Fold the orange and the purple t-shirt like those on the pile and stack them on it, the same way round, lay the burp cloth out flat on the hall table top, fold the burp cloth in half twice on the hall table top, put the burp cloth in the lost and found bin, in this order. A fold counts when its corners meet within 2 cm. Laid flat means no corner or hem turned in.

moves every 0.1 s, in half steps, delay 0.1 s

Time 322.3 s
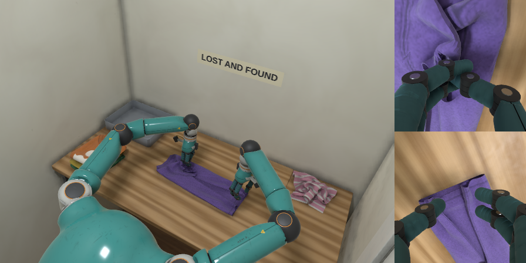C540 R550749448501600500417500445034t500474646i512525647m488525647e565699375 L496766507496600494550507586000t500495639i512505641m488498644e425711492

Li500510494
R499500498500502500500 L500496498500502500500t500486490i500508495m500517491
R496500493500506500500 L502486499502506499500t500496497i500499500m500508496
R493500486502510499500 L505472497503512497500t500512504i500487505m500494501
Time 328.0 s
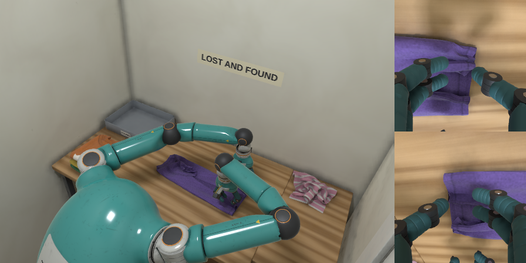C540 R537759446516598510419507558024t500479645i512520647m488520646e565698374 L555758472509600498583492444023t500520644i512480646m488480646e478709488

R507536496510502502500t500502500i500498500m500499500 L509536490514504501500t500500501i500501501m500501501
R507538498508502502500t500497501i500502501 L506536491512504503500t500495499i500505499m500505499
R504536499 L503536497508502502500t500502501i500499501m500499501
R504530499504500501500 L503534497506502499500i500499501m500499501
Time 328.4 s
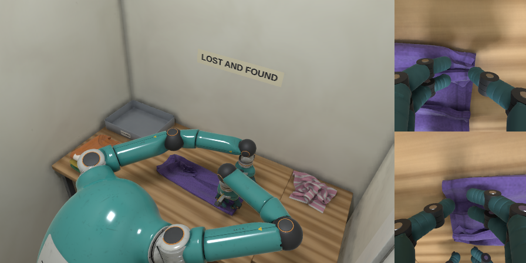C540 R538766445514598516420501560016t500484644i512516646m488517646e566701370 L557765471508600506581498442018t500517645i512482646m488482646e480711484

R502522499 L502526500504502499500i500498501m500498501
R502516499 L500516500504502501500
L500508500
R500502500
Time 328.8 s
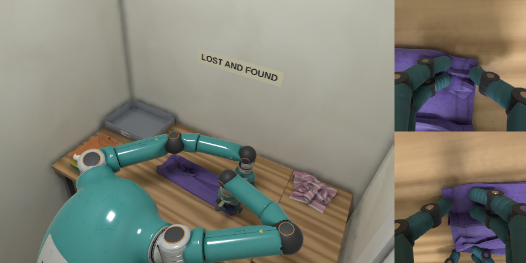C540 R539772445513598518420500560020t500481645i512518647m488518646e566704369 L557771470507599510580500440021t500519645i512482647m488482647e480714483

hold
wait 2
R500502500 L500502500
R500504500 L500504500
R500506502 L500506500
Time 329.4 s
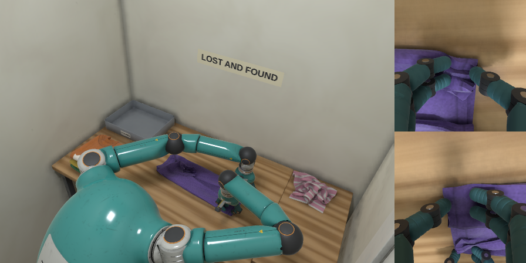C540 R539772445513597518420500560021t500481645i512519647m488518646e566704369 L557771470507599510580500440021t500519645i512482647m488482647e480714483

R501508502 L502508500
R502508500 L502508500m500499500
R500506500 L500508500m500499500
R502508500
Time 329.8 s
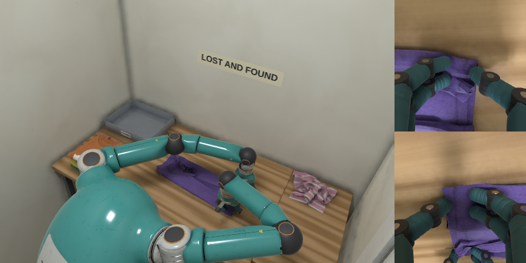C540 R539773445513597518420500560020t500481645i512518646m488518646e566704369 L557772470507599511580500440020t500519645i512482647m488482646e480715482

L501508502
hold
R502506499
Ri500501502 Lm500498501
Lm500498502
Ri500502502
Rt500503500i500499500m500498500 Lt500498499i500503499m500500501
R500508500t500510497i500493498m500492498 L500508502t500491497i500508498m500505499
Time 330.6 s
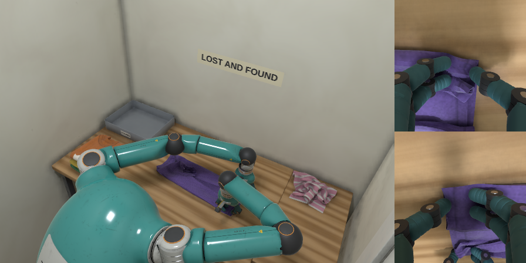C540 R539773445513597518420500560019t500481645i512517646m488518646e566705369 L557772471507599511580501440020t500519645i512482647m488482646e480715482

Rt500520491i500485494m500485494 Lt500483493i500514495m500511496
R500506500t500525487i500480492m500480492 L500508502t500476488i500519492m500518493
R500504502t500520489i500482493m500483493 L500506502t500478488i500518491m500518492
R497504503t500513493i500487495m500488495 L498504501t500487494i500511496m500513496
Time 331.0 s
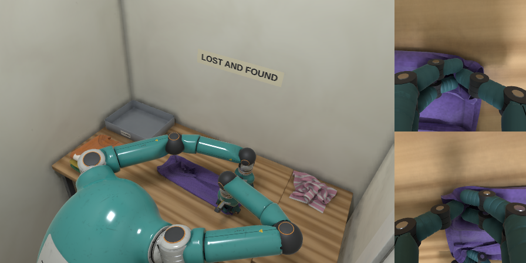C540 R538774445513598518420500560000t500496640i512508643m488507643e566705370 L557773471507599511580501440000t500503639i512497641m488491642e480715483

Rt500515492i500486494m500487494 L498506501
R500504502t500514493i500487495m500488495 L499506504
R500506502t500517490i500485493m500486493 L497508503t500486493i500509496m500515494
R497506503t500518490i500484493m500485493
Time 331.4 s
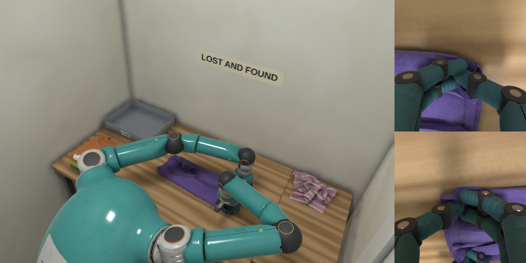C540 R538774446514597518420500560000t500495640i512507643m488506643e566705371 L556773471508599510580500440000t500502640i512499642m488492643e480715484

R497508503t500518489 L497508503t500484491i500511495m500517493
R497506503m500485493 L497508505t500483490i500512494m500517492
Rt500519489i500484493m500484493 Lm500518492
R500508502 L499510504t500482489i500512493
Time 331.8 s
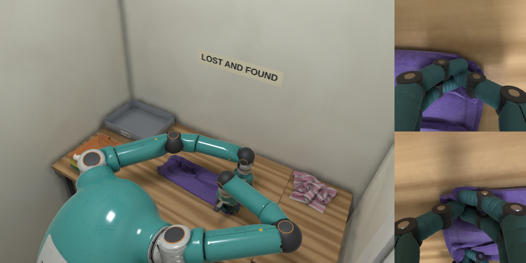C540 R538774446513597518420500560000t500495641i512506643m488506643e566705371 L556773471508599510580500440000t500501640i512500642m488493643e479715485

Ri500484492
Rt500520488i500483492m500484492 Li500512493
L500508502
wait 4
R498504501 L499506504
R497498503499500498500 L499502506498500500500
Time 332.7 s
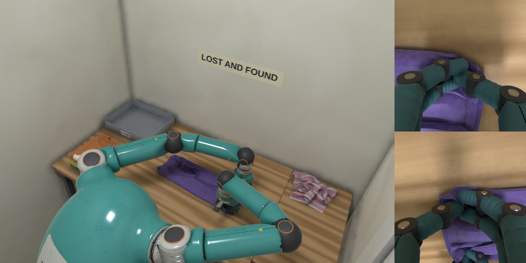C540 R537774446513597518420500560000t500495641i512506644m488505644e566705372 L556773472508599510580500440000t500501640i512500642m488493644e479715485

R495492505 L496496507497500497500
R495486505499500498500 L494488507497500495500i500513493m500518491
R493478504497500495500t500521487 L492482506497500495500t500482488
R491476504496502493500 L491478504495500497500m500519491
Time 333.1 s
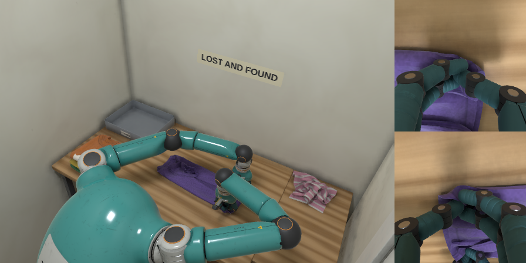C540 R536771447516597516420503560000t500495641i512506644m488505644e566704375 L555771473510599508580497440000t500501640i512500642m488493644e477714490

R489474503495502495500i500482491m500483491 L490476506495500497500
R489474503497502495500 L490476506495500495500
R491478504497502495500 L493480504495500495500t500481488
R490482506497500495500 L493482504
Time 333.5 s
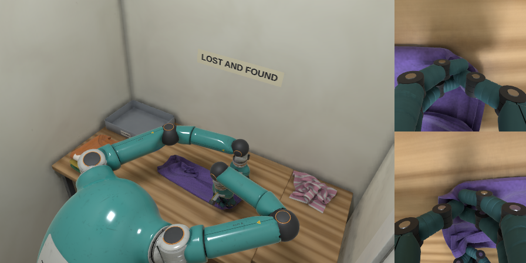C540 R534765448520597513421508561000t500496641i512506644m488505644e565701379 L553765474514599504580491441000t500501640i512500642m488493644e474711495

R493488504497500497500 L495486503496502499500
R496492501 L497490503
R498496501
R500498500
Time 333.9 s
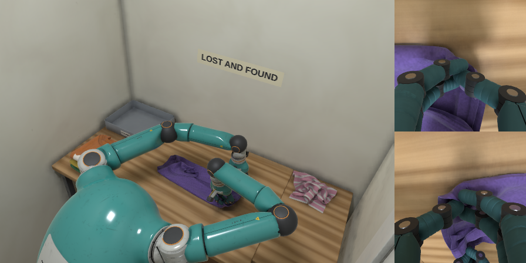C540 R533763448522597512421510561000t500496641i512506644m488505644e565700381 L552763474514599502579490440000t500501641i512500642m488493644e473711497

Li500514492
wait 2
R494498501 L497496505498500500500
R487492503499500498500 L493490511
R480484506497502497500 L489484518497500497500
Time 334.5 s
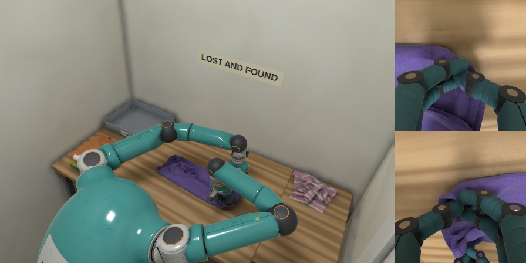C540 R533763448522597512421510561000t500496641i512506644m488505644e564700382 L552763475514599502579490440000t500501641i512501642m488493644e473711497

R474478506497502497500 L487480521495500497500
R466474506495500497500 L484476525492500498500
R461474507495500497500 L479474526492500498500
R460472513495502497500e479472546 L475472529492500498500
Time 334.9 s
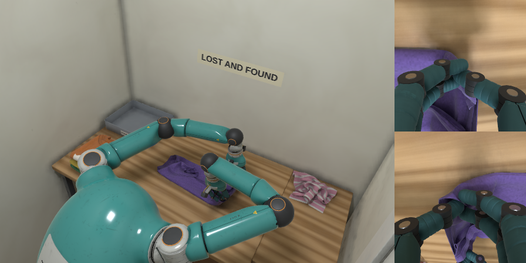C540 R526758450524597508422514561000t500496641i512506644m488505644e562696391 L549758480516599497579485441000t500501641i512501642m488493644e467709504

R461470517495502495500 L473472528492502498500
R466468521495502495500 L471470526493502496500m500519490
R470468522497502495500 L471468526495500497500
R472468522498502493500 L472468524495500497500
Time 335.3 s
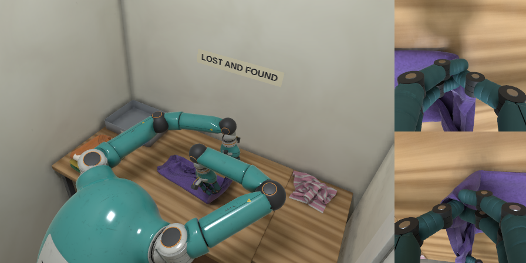C540 R518751454528596505424519562000t500496641i512506644m488505644e556690401 L543751486519598492578480441000t500501641i512501642m488493644e460707512

R470466522498502493500 L472466524493500496500
R466468523498502493500 L469468525493500496500
R466472521496500493500 L467470525495500497500
R466476523496500493500 L465474525495500497500
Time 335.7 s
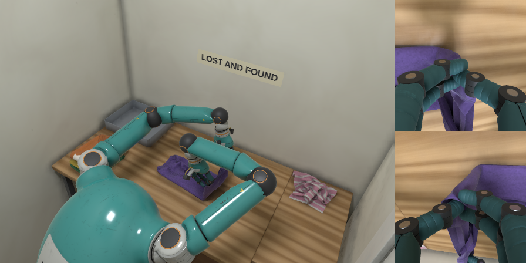C540 R511744458533594502426525562000t500496641i512506644m488505644e549685411 L536744491522597487578475442000t500501641i512501642m488493644e452705518

R465478527498502493500e458476539 L463478524493500494500
R465478527498502493500e451464533 L463478526493500494500
R463478526498502493500e448460529 L463478526493500494500
R463482526498502493500e447470532 L463480526493500494500
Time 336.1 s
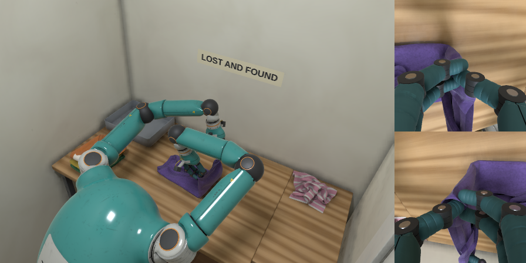C540 R504739464538592499428530562000t500496641i512506644m488505644e538678419 L528739497526595483577469444000t500501641i512500642m488493644e442705524

R463486526496502493500 L463484526493500494500
R462490528496502493500 L464490528493502494500
R462496530498502491500 L464498530495502495500
R462504530498502491500 L461504532495500495500
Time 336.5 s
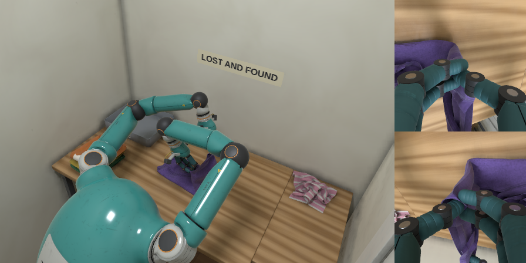C540 R496736470543590496431536562000t500496641i512506644m488505644e527676427 L520736503530593478575463445000t500501641i512500642m488493644e432706529

R460512528498502491500 L460510531495500495500
R460516528498502491500 L460516531494500492500
R462516528498502491500 L462518530494500492500
R462518528498502493500 L464520528495500495500
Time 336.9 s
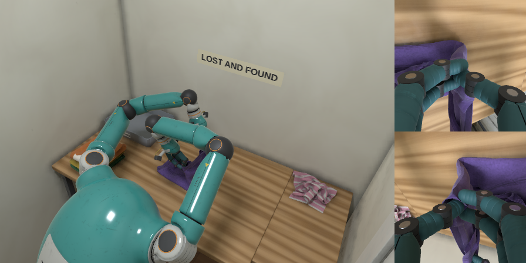C540 R487738476549587493435542563000t500496641i512506644m488505644e515678435 L512738510535590475573457447000t500501641i512500642m488493644e419710533

R464522528498502493500e444512528 L467522525495500495500
R467526527498502493500 L468524523496500493500
R467528525499500494500 L466526523497500495500
R468532521499500494500 L466532521497500495500
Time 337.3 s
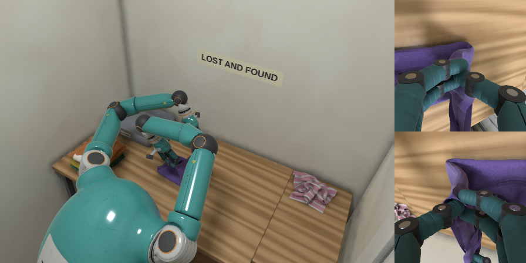C540 R480743482553584490438547563000t500496641i512506644m488505644e504682442 L504743515539587472571452448000t500501641i512500642m488493644e409714535

R469532517497502495500 L469534519495500495500
R471534520497502495500 L469536519495500495500
R470536522499502496500 L469536517497500495500e457506498
R472534522499502496500 L470534515497500495500
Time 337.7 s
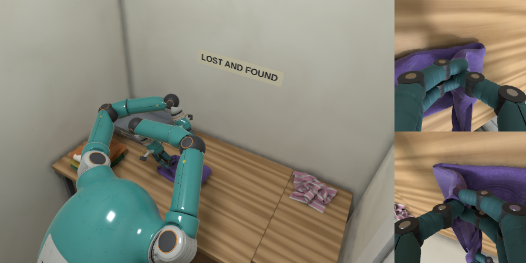C540 R474750486556582488440550563000t500496641i512506644m488505644e496687445 L498750519542585469569448450000t500501641i512500642m488493644e401717535

R474534523499500494500 L469534517497500495500
R476536523499500494500 L469536519497500497500
R476534521499502496500 L469536519497500497500
R479530520499502496500 L473534516497500495500
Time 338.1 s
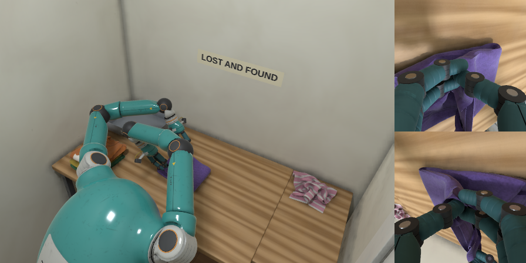C540 R468758492560579486444554563000t500496641i512506644m488505644e484697449 L491758523545583467567444451000t500501641i512500642m488493644e390719534

R479528518499500496500 L481530512
R485522513 L487522509499500498500
R492516508500500498500 L492514506
R497508505 L495508503
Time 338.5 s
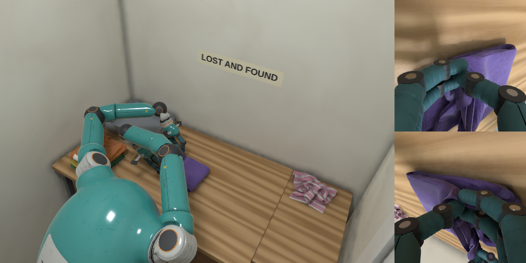C540 R464764495562577485446556563000t500496641i512506644m488505644e477703450 L487764526547581466566442452000t500500641i512500642m488493644e386720533

L498502501
R498500500
hold
R500500500
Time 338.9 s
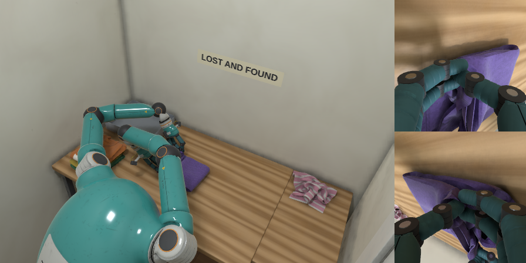C540 R463764496562577485446556563000t500496641i512506644m488505644e476703450 L486765526547581466566442452000t500500641i512500642m488493644e385720533

R500500500
R498502501 L496502501
R495506505 L491502502
R490508508 L489504503
R486508509 L486508505
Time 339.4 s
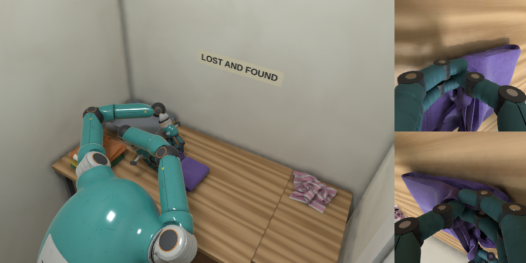C540 R463765496562577485446556563000t500496641i512506644m488505644e474705450 L485765527547581466566442452000t500500641i512500642m488493644e384719533

R485510513 L484510508
R484508517501498502500t500520488 L481510512502500500500t500482488
R486508517504496509500t500514492i500488494m500489494 L479508511506500508500t500489493i500507496m500513494
R488508516508494516500t500499501i500500499m500501500e516486504 L478506507511500515500t500502501i500496501m500502499
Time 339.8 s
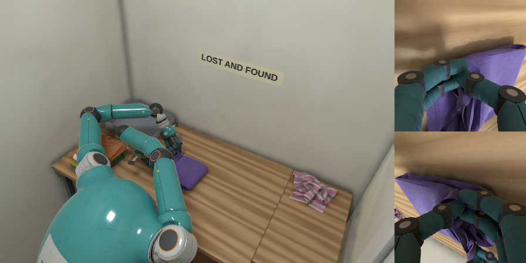C540 R459767499561578486444555563000t500496641i512506644m488505644e469708450 L481767529547582467566443452000t500501641i512500642m488493644e381719532

R488506518512494519500t500489504i500509502m500510502e526478502 L480504507514500520500t500515505i500485504m500492502
R486504517512494519500t500487504i500509502m500510502 L482504508514500520500i500488503m500493502
R482504516511492521500t500486503i500510502m500511502 L481502510514500520500t500519505i500487503m500490502
R482504514513492522500t500493501i500505501m500506501 L479504511515500522500t500508501i500494501m500495501
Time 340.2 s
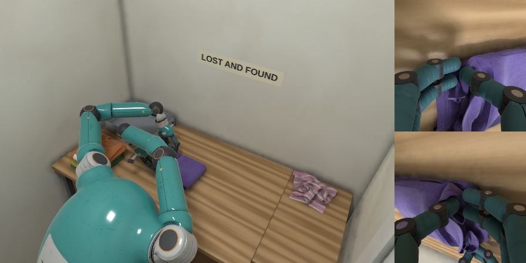C540 R456769503550586495435541564011t500486645i512514646m488514646e476704450 L476768531535590475573457447008t500513645i512488646m488487646e383717532

R484504515513494522500i500503500 L479504511515502522500t500504500i500495500m500496500
R484502515512494519500 L479504511514502520500i500497500
R484502515510494517500i500501500 L478504513512500517500m500498500
R484500515511494515500t500499500i500501500m500501500 L478502513511500515500t500501500i500498500
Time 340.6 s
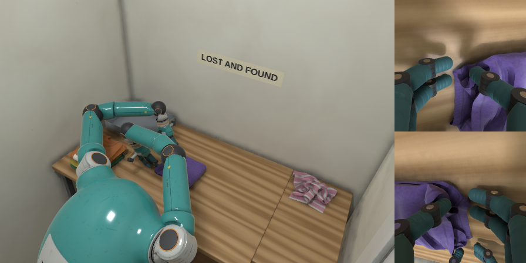C540 R452769507536593506427525563020t500481646i512518646m488518647e483702450 L471769534520597485578475443020t500519646i512483646m488482647e386716533

R482500514511494515500 L481500512511500515500
R485498513511494515500t500497500i500503500m500503500 L483498512511500515500t500503500i500497500m500497500
R487490509507496512500i500503500 L487490509509500513500
R490480506506498510500t500497500i500504500m500504500e511482497 L492482506506500510500t500503500i500496500m500496500
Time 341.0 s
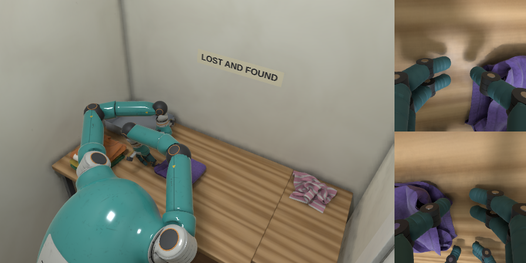C540 R448769510526595515422511561024t500479646i512520646m488520647e487701450 L467769537510599493580488441024t500521646i512480646m488480647e388715533

R491478504504498507500 L495476505504500507500
R493478502503498505500t500497500i500503500m500503500 L497474503503500505500t500503500i500497500m500497500
R498478501503498503500 L498474501503500503500
R500476500503498503500t500496500i500503500m500503500 L498474501503500505500t500503500i500497500m500497500
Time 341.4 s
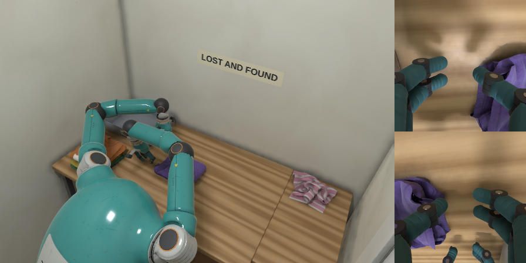C540 R446764511521596518421506561030t500476646i512523646m488523647e489698449 L466764538505600497580494441031t500524646i512477646m488477647e389713534

R500474498501500504500 L498474501
R500474498t500497500i500504500m500503500 L500476500501500502500t500503500i500496500m500496500
R502476499500500502500 L504476499501500502500
R503476497500498502500t500497500i500503500m500503500 L509476498t500503500i500497500m500497500
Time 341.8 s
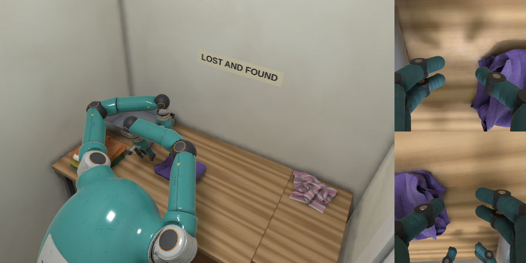C540 R446759511519596520420503560037t500472646i512527646m488526647e490695449 L466758538503600499581497441037t500527646i512473646m488473647e391712534

R508478494500498502500 L512478495501500502500
R510478492500500502500t500497500i500503500m500503500 L514478493t500503500i500497500m500497500e518486500
R513480491499500504500i500502500 L514480493i500498500e518486500
R513482489t500498500i500503500m500503500e520482493 L513482491t500503500i500497500m500497500e518494500
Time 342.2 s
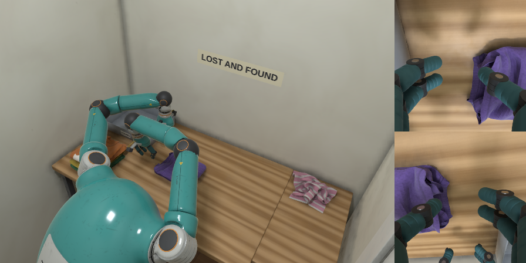C540 R448754509517597519420502560043t500469646i512530647m488529647e494693448 L468753537501600499581498441043t500530646i512470647m488470647e395709534

R515482489 L513484489501500502500
R515484489500500502500t500498500i500502500m500502500 L513484489t500502500i500498500m500498500
R513490489 L515486489
R513490491t500498500i500501500m500502500 L514488491t500501500i500499500
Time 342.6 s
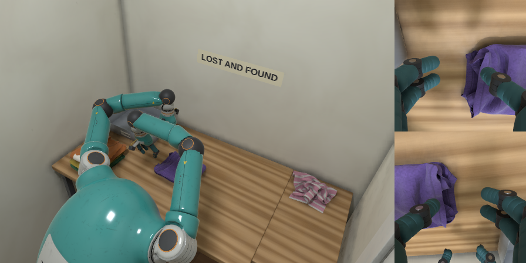C540 R451750507515597519420501560047t500467646i512532647m488532647e499689446 L471750534500600500581500441048t500533646i512468647m488468647e399709534

R510490492i500501500m500501500 L512492495t500501500
R509492496500500502500 L507494496
hold
hold
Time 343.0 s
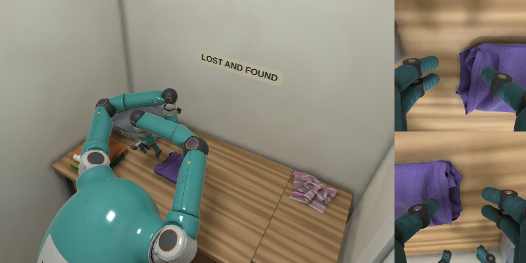C540 R453749505514597519420500560050t500466646i512533647m488533647e501689445 L473748533500600500581500441049t500534646i512468647m488468647e401709534

R500500500 L500500500
hold
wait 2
R504500499t500499500i500502500m500502500 L503502495t500502500i500498500m500498500
R512502495t500496500i500504500m500504500 L509502488500500502500t500504500i500496500m500496500
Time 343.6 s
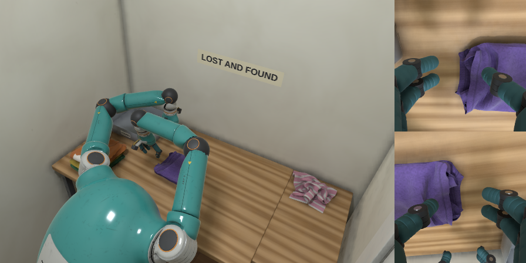C540 R453749505514597519420500559050t500466646i512533647m488533647e502689445 L474748532500600500581500441050t500534646i512467647m488467647e401709534

R519504490 L515506481i500496500
R526506488498500501500i500503500m500503500 L520508476498500501500t500503500i500496500m500496500
R530510487t500495500i500505500m500505500 L523512473495500503500t500505500i500495500m500495500
R534514486496500501500t500496500 L525516471495500503500t500504500
